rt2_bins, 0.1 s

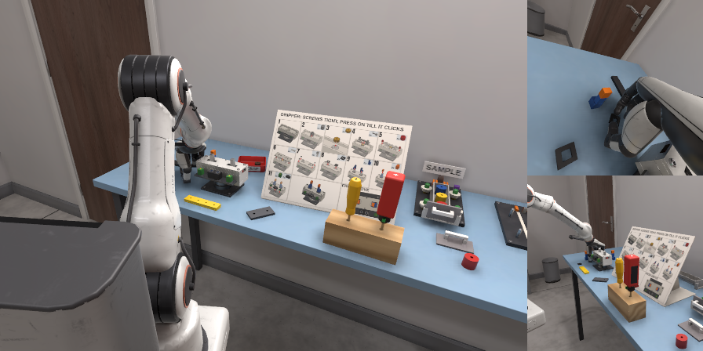R 703 145 818, 6 7 -100, 92 38 8, 9, tips 24 43 154, 26 85 156, 9 62 99, -14 57 89, -30 56 80. Base. Camera -354 -218 1391, 89 6 -46, 8 -100 2

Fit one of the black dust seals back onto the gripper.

0 128 128 128 128 128 128 255 128 129 128 128 128 128 128 128 126 128 128 127 128 129 127 128 128 128
